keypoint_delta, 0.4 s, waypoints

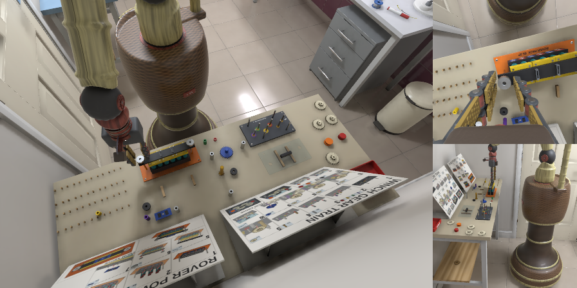R -236 664 313, 0 100 1, 98 0 20, 32. Base. Camera 774, 2 88 48, 100 -2 0

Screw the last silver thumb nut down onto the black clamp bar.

R500501499527500466475499536 B500500500
